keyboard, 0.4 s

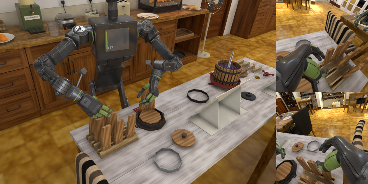R -121 627 794, 53 71 46, 63 3 -77, 34, tips 15 23 124, 23 71 126, 6 71 125, -10 40 66, -21 39 60. L 42 699 985, -69 71 -16, -37 -15 92, 34, tips 15 -22 125, 24 -72 125, 6 -72 125, -10 -40 66, -21 -39 60. Base. Camera 1679, 2 55 83, 100 -4 0

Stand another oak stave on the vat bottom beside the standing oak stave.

R> a1 L> a31 f3 s69 k1 q11 l1 x1
